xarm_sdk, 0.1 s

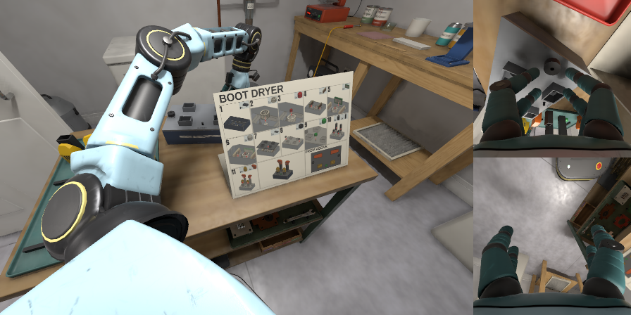R 382 -260 184, 0 0 -100, 0 100 0, 112, tips 19 -66 131, 19 66 131, -19 66 131, -19 -66 131. L 526 447 114, -25 5 -97, -21 -98 1, 37, tips 19 27 131, 19 -26 131, -19 -26 131, -19 26 131. Base. Head 42 48. Camera 112 53 471, 49 45 -75, 67 -74 0
right.set_servo_cartesian([381.6, -260.0, 183.5, 179.9, -0.1, 179.9])
right.set_gripper_position(850)
right.move_thumb(18.6, -65.8, 131.2)
right.move_index(18.6, 65.7, 131.2)
right.move_middle(-18.6, 65.7, 131.2)
right.move_ring(-18.6, -65.7, 131.2)
left.set_servo_cartesian([525.7, 447.3, 114.0, 179.7, 14.9, -12.2])
left.set_gripper_position(279)
left.move_thumb(19.0, 26.8, 131.4)
left.move_index(18.6, -26.0, 131.1)
left.move_middle(-18.6, -25.7, 130.7)
left.move_ring(-18.6, 26.0, 131.1)
base.move(0.0, 0.0, 0.0)
head.move(42.1, 48.1)

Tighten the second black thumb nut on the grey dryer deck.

right.set_servo_cartesian([381.4, -260.3, 183.5, 179.9, -0.1, 179.9])
left.set_servo_cartesian([525.4, 444.4, 114.3, 179.7, 15.0, 1.3])
left.move_thumb(19.0, 26.6, 131.3)
left.move_index(18.6, -25.5, 131.2)
left.move_middle(-18.6, -25.2, 131.0)
left.move_ring(-18.6, 25.5, 130.9)
base.move(0.2, 0.0, 0.0)
